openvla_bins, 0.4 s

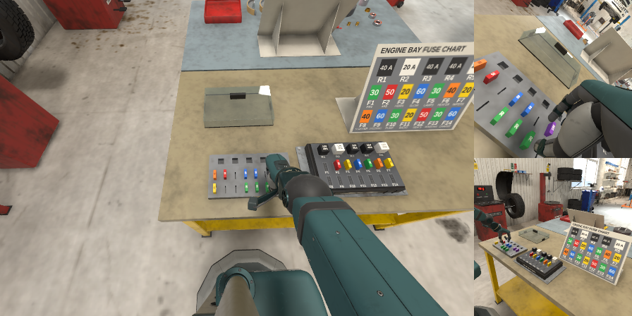R 96 62 546, 0 47 88, -4 -88 47, 20, tips 15 22 125, 15 71 125, 6 43 74. Base. Head 88 62. Camera 613, 0 -47 -88

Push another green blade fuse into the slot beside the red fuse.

128 131 134 128 128 128 52 128 128 128 128 128 128 128 128 128 129 128 128 128 128
